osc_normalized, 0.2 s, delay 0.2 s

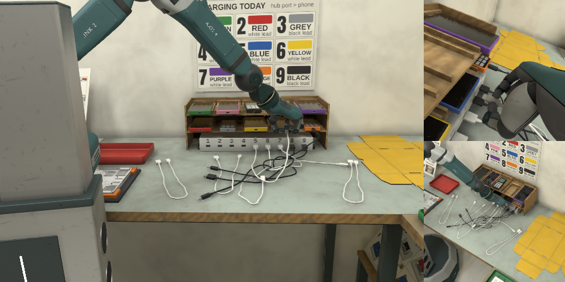R 237 -634 887, 39 -10 -91, -27 -96 0, 0, tips 18 35 106, 19 55 107, 6 45 63. Base. Camera -742 -263 1178, 95 -14 -29, -15 -99 -3

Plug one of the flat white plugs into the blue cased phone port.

[0.005, -0.003, 0.001, 0.000, 0.000, 0.000, 1.00, 0.000, 0.000, 0.000, 0.000, 0.000, 0.000, 0.000, 0.000, 0.000, 0.000, 0.000, 0.000]
